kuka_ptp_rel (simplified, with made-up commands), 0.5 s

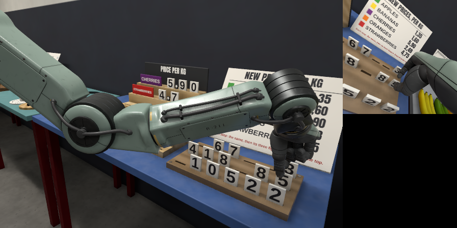R joints 44 46 63 37 -81 -52, 700 -403 79, 15 4 -99, 97 19 15, 6, tips 20 38 149, 21 74 150, 8 52 90, -13 49 79. Torso joints 558. Base. Camera 189 -633 369, 56 77 -31, 81 -58 2

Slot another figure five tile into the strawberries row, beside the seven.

PTP_REL {A1 0.36, A2 0.31, A3 -4.60, A4 0.70, A5 3.23, A6 -2.88}
GRIP(6.5)
